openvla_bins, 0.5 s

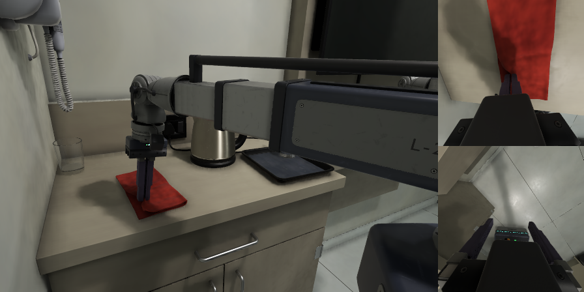R 623 23 903, -2 94 34, 95 13 -29, 80. L -175 113 586, -14 95 27, 83 -4 55, 3. Camera 328, 3 -94 -34

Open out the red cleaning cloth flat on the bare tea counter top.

128 128 128 128 128 128 255 156 104 137 95 108 181 1
